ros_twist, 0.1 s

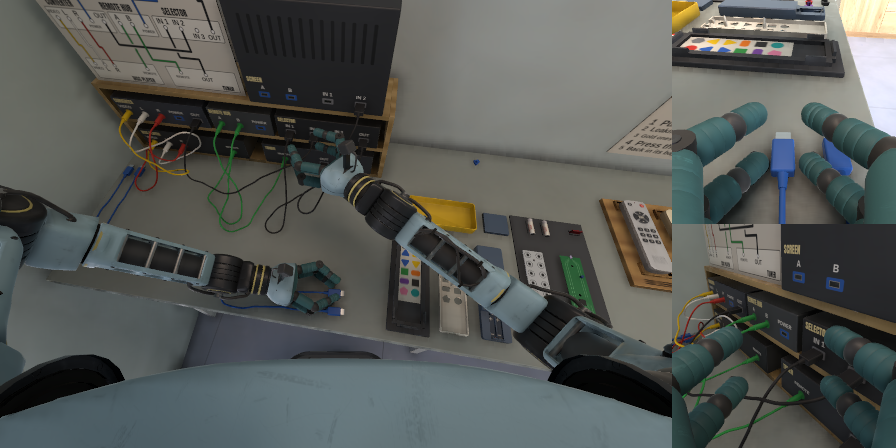R 527 58 1004, 73 68 -4, 68 -73 0, 49, tips 19 -33 131, 19 33 131, -19 33 131, -19 -33 131. L 288 11 828, -5 -95 -32, -100 5 0, 20, tips 19 18 131, 19 -18 131, -19 -18 131, -19 18 131. Base. Head 0 60. Camera 119 1 1414, 49 0 -87, 0 -100 0

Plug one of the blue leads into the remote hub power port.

right_twist: {linear: {x: 0.000, y: 0.000, z: 0.000}, angular: {x: 0.00, y: 0.00, z: 0.00}}
right_gripper: {position: 0.049}
right_thumb: {thumb_x: 0.000, thumb_y: 0.000, thumb_z: 0.000}
right_index: {index_x: 0.000, index_y: 0.000, index_z: 0.000}
right_middle: {middle_x: 0.000, middle_y: 0.000, middle_z: 0.000}
right_ring: {ring_x: 0.000, ring_y: 0.000, ring_z: 0.000}
left_twist: {linear: {x: 0.000, y: -0.002, z: -0.005}, angular: {x: 0.00, y: 0.00, z: 0.00}}
left_gripper: {position: 0.020}
left_thumb: {thumb_x: 0.000, thumb_y: 0.000, thumb_z: 0.000}
left_index: {index_x: 0.000, index_y: 0.000, index_z: 0.000}
left_middle: {middle_x: 0.000, middle_y: 0.000, middle_z: 0.000}
left_ring: {ring_x: 0.000, ring_y: 0.000, ring_z: 0.000}
cmd_vel: {linear: {x: 0.000, y: 0.000}, angular: {z: 0.00}}
head: {pan: 0.00, tilt: 0.00}
